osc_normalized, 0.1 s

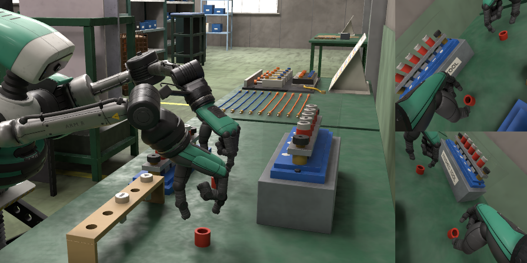R 710 -276 63, -1 0 -100, 78 63 -1, 26, tips 15 18 124, 15 75 125, 7 44 74, -10 40 66, -21 39 59. L 675 -12 56, -1 0 -100, -92 38 1, 26, tips 15 -18 124, 15 -75 125, 7 -43 74, -10 -40 66, -21 -39 60. Base. Camera 913 -1015 410, -27 93 -26, 96 28 0

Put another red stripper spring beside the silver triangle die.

[0.004, -0.005, -0.024, 0.000, 0.000, 0.000, 0.46, 0.000, 0.000, 0.000, 0.000, 0.000, 0.000, 0.000, 0.000, 0.000, 0.000, 0.000, 0.000, 0.000, 0.000, 0.000, 0.000, 0.000, 0.000, 0.000, 0.000, 0.000, 0.45, 0.000, 0.000, 0.000, 0.000, 0.000, 0.000, 0.000, 0.000, 0.000, 0.000, 0.000, 0.000, 0.000, 0.000, 0.000, 0.000, 0.000, 0.000]
